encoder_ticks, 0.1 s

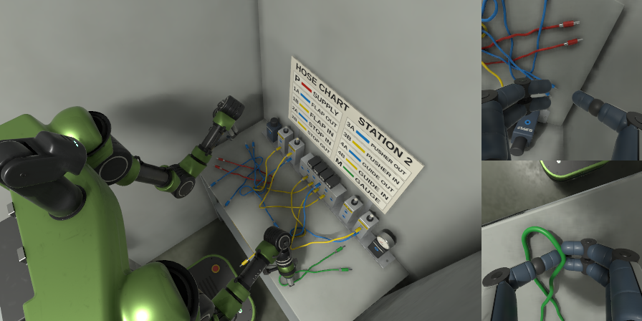R joints -17 -7 99 -37 -110 -69, 392 -193 7, 0 0 -100, 21 98 0, 0, tips 0 -8 130, 12 8 130, -12 8 132. L joints 14 17 101 -44 -112 -108, 515 399 182, 0 0 -100, -26 97 0, 24, tips 0 21 130, 12 -20 131, -12 -20 131. Torso joints 707. Base. Camera 212 -380 1277, 22 48 -85, 83 -54 -10
1859,1974,3178,1628,795,1264,0,0,-8,130,12,8,130,-12,8,132,2204,2237,3199,1551,777,821,24,0,21,130,12,-20,131,-12,-20,131,707,0,0,2048

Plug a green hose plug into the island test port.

1859,1974,3178,1628,794,1265,4,0,-13,129,12,14,130,-12,14,131,2204,2237,3199,1551,777,821,24,0,21,129,12,-19,131,-12,-20,131,707,0,0,2048
